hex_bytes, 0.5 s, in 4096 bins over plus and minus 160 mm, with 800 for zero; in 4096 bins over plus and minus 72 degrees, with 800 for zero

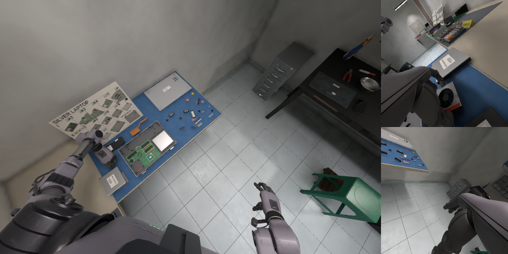R 335 733 -96, 0 100 0, 32 0 95, 96, tips 15 -12 123, 26 105 124, 5 106 125, -16 106 122, -40 102 103. L -537 890 104, 1 100 -1, -62 1 78, 33, tips 14 -13 113, 24 -80 114, 5 -44 66, -12 -41 57, -27 -38 53. Base. Head 19 69. Camera 1709, 0 93 36, 100 0 0

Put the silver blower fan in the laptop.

8008008008008008000008008008008008008008008008008008008008008008008037F373A7FC8027F3CDC8008008008008008008007F97ED7FE7E67EB7FC7EA7E2800800800800800
